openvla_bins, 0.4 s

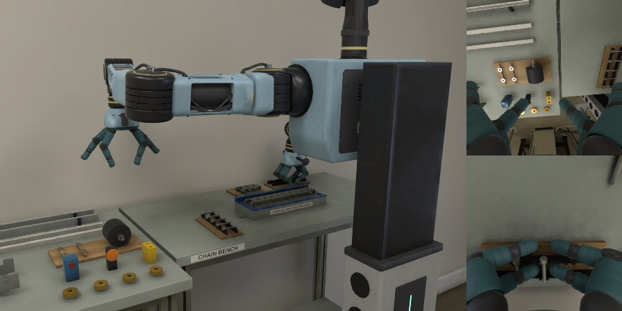R 217 110 1714, -4 96 28, -87 10 -48, 14, tips 19 -15 109, 19 15 109, -19 15 109, -19 -15 109. L -283 9 1161, 0 98 21, 90 -9 42, 112, tips 19 92 115, 19 -91 115, -19 -32 131, -19 31 132. Base. Camera 483, 1 -98 -22

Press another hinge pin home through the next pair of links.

128 128 128 128 128 128 4 128 134 128 128 123 128 128 122 128 128 134 128 128 128 128 128 128 128 255 128 128 128 128 128 128 128 128 128 128 128 128 128 128 128
